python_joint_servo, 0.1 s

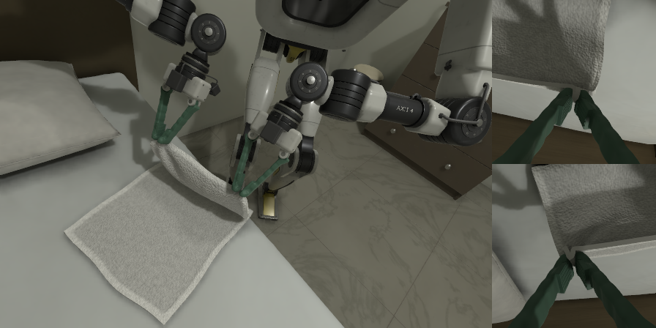R joints 83 57 -113 138 6 -96 122, 380 -331 150, 50 -28 -82, 50 87 0, 3. L joints 70 7 -81 102 -14 -76 72, 487 -128 149, 55 -33 -77, 49 87 -2, 3. Torso joints 320. Camera 819 -174 562, -70 9 -71, -8 98 20
right.servo_j([1.453, 0.991, -1.979, 2.414, 0.110, -1.679, 2.124])
right.gripper.move(0.003)
left.servo_j([1.216, 0.122, -1.418, 1.783, -0.242, -1.326, 1.265])
left.gripper.move(0.003)
torso.move(0.320)

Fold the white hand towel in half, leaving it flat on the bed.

right.servo_j([1.458, 0.998, -1.977, 2.406, 0.106, -1.665, 2.124])
right.gripper.move(0.000)
left.servo_j([1.220, 0.117, -1.412, 1.765, -0.244, -1.309, 1.260])
left.gripper.move(0.000)
